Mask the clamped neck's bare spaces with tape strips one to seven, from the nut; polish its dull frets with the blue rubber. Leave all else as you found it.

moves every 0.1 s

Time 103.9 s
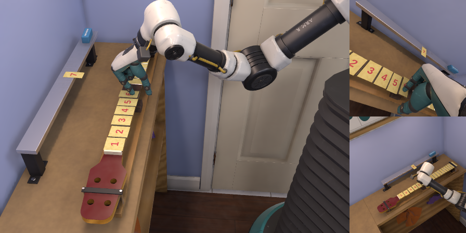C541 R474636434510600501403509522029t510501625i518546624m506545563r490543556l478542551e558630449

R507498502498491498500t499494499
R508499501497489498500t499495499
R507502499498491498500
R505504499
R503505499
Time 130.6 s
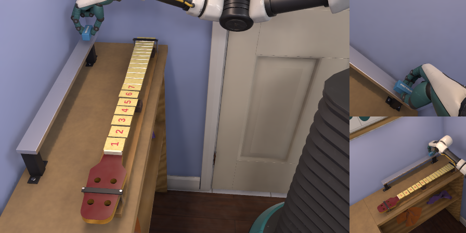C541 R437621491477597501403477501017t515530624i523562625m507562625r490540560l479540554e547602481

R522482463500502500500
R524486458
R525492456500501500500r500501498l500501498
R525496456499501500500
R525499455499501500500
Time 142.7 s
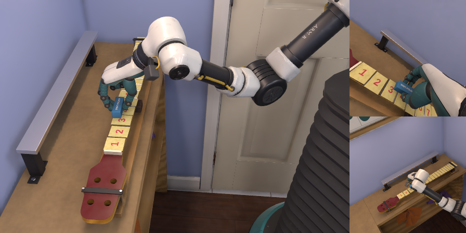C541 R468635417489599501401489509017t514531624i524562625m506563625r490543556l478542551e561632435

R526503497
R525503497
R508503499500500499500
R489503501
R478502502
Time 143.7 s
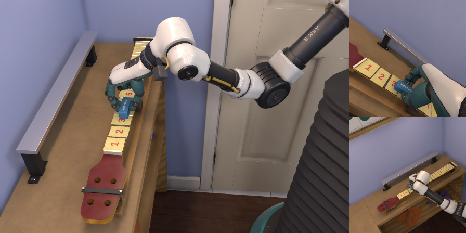C541 R473635416490599500401490509017t515531624i524562625m506563625r490543556l478542551e564634435

R508503499
R490503501
R478502502
R477503502
R494503500
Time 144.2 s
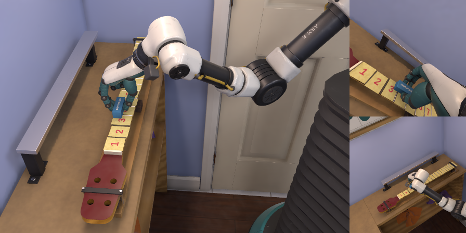C541 R467635417490600500401490509017t515530624i524562625m506562625r490543556l478542551e561632435

R514503498500500500500
R526503497
R527503497
R519503498
hold
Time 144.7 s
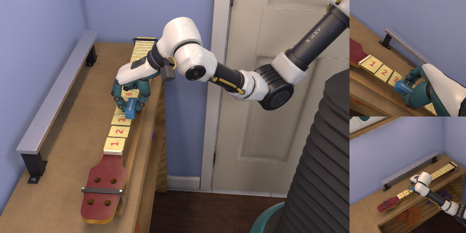C541 R475635416490599500401490509017t515531624i524562625m506563625r490543556l478542551e566636435

hold
hold
R492503500
R482503501
R475502502
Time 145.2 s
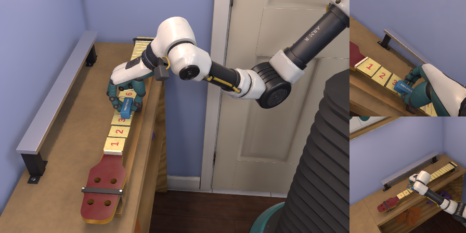C541 R471635416490600500401490509017t515530624i524562625m506562625r490543556l478542551e564634435

R477502502
R494503501
R514503499500500500500
R526502497
R526503497
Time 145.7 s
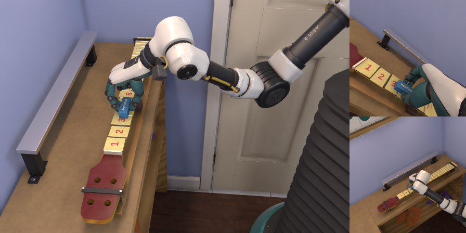C541 R473635416490600500401490509017t515531624i524562625m506563625r490543556l478542551e563634435

R509503498
R489502501
R478502502
R478503502
R495502500
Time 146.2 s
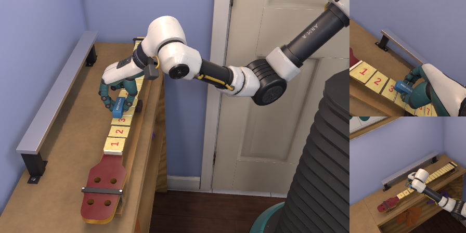C541 R467635417491600500401491509017t515530624i524562625m506562625r490543556l478542551e561632435

R513502498
R524503497
R525503497500500499500
R509502499
R490502501
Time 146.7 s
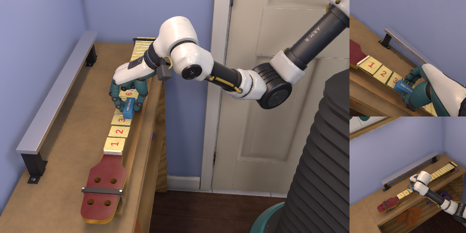C541 R473635416491600500401491509017t515530624i524562625m506562625r490543556l478542551e565635435

R478502502
R478503502
R495502500
R514502498
R525503497
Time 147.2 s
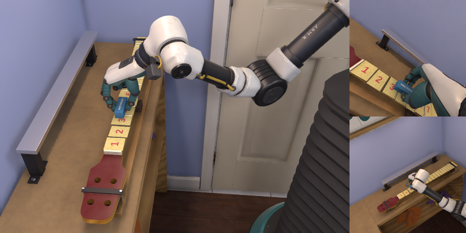C541 R470635417491600500401491509017t515531624i524562625m506562625r490543556l478542551e561632435

R525503497
R508502499
R490502500t503519494m500490496
R478502502
R478503502
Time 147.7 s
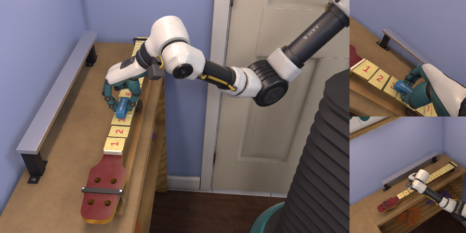C541 R468635417492600500401492509017t516530624i524562625m506562625r490543556l478542551e562633435

R495502500
R514502498
R525503497
R527503497
R519502498
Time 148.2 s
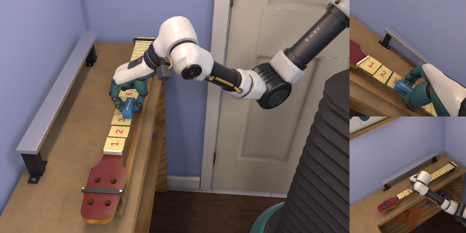C541 R475635416491600500401491509017t516531624i525563625m506562625r490543556l478542551e565635435

R509502499500500499500
hold
hold
R501497495
R498493488
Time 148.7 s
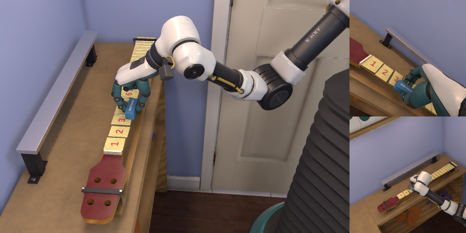C541 R475634415492600500401492509017t516530624i524562625m506562625r490543556l478542551e565635435

R493491476
R489494467
R487499461
R488504461
R494508474
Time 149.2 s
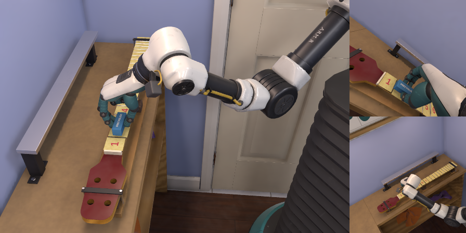C541 R470633398492600500401492509017t516530624i524562625m506562625r490543556l478542551e562629419

R502508490t501519493i498490497m500491496
R511506499
R516503499
R505502499
R488502501
